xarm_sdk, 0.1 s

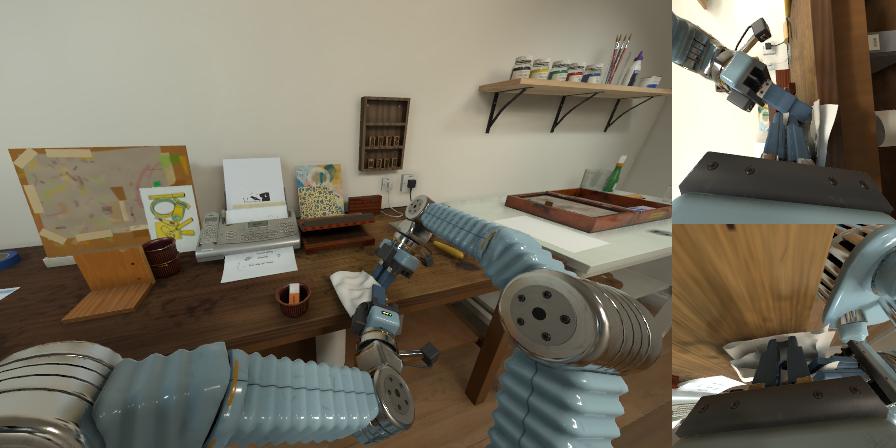R 462 -247 19, -8 59 -81, -99 -13 0, 14. L 418 -231 47, 90 -44 -1, 10 24 -97, 6. Camera 61 -28 390, 88 -26 -40, -29 -96 0
right.set_servo_cartesian([461.8, -246.7, 19.0, 179.7, 36.2, -82.9])
right.set_gripper_position(130)
left.set_servo_cartesian([417.8, -230.9, 47.3, -90.7, 15.0, -116.2])
left.set_gripper_position(55)

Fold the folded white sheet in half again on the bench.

right.set_servo_cartesian([461.9, -246.6, 18.0, 179.6, 36.1, -83.0])
left.set_servo_cartesian([418.1, -228.4, 47.8, -89.5, 23.9, -115.8])
left.set_gripper_position(12)
